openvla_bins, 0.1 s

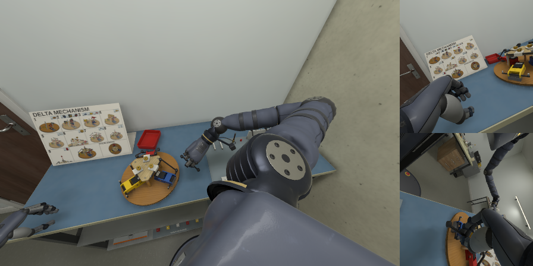R -45 138 619, -47 53 71, -45 55 -70, 1, tips 15 38 124, 24 54 126, 6 54 125, -9 40 59, -20 38 54. L -544 308 488, 27 34 90, 19 90 -40, 20, tips 15 -30 124, 21 -64 126, 4 -64 125, -12 -65 122, -27 -67 110. Base. Head -55 46. Camera 666, 0 -70 -72

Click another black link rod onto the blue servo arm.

112 134 121 129 118 127 0 128 128 128 128 128 128 128 128 128 128 128 128 128 128 128 128 128 128 128 128 128 52 128 128 128 128 128 128 128 128 128 128 128 128 128 128 128 128 128 128 128 128
